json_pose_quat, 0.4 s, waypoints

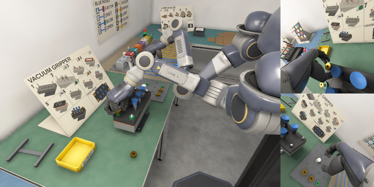R 490 -248 993, 0 0 -100, 98 21 1, 32, tips 15 23 124, 24 70 125, 7 70 126, -10 40 66, -21 39 60. L 515 93 936, 0 0 -100, -70 -72 0, 35, tips 15 -22 124, 24 -72 125, 7 -72 126, -10 -40 64, -21 -38 57. Base. Camera 210 572 1411, 32 -75 -57, -92 -40 0
{"right": {"position": [0.490, -0.248, 0.993], "rotation": [0.001, 0.630, 0.776, 0.002], "gripper": 0.032, "thumb": [0.015, 0.023, 0.124], "index": [0.024, 0.070, 0.125], "middle": [0.007, 0.070, 0.126], "ring": [-0.010, 0.040, 0.066], "little": [-0.021, 0.039, 0.060]}, "left": {"position": [0.515, 0.093, 0.936], "rotation": [0.000, 0.927, -0.375, -0.001], "gripper": 0.035, "thumb": [0.015, -0.022, 0.124], "index": [0.024, -0.072, 0.125], "middle": [0.007, -0.072, 0.126], "ring": [-0.010, -0.040, 0.064], "little": [-0.021, -0.038, 0.057]}, "base": [0.000, 0.000, 0.000]}

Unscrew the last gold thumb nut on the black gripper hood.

{"right": {"rotation": [0.002, 0.630, 0.776, 0.002], "thumb": [0.015, 0.024, 0.124], "middle": [0.007, 0.071, 0.126], "ring": [-0.010, 0.040, 0.065]}, "left": {"position": [0.515, 0.094, 0.936], "rotation": [0.002, 0.713, -0.701, 0.000], "ring": [-0.010, -0.040, 0.066], "little": [-0.021, -0.039, 0.059]}}
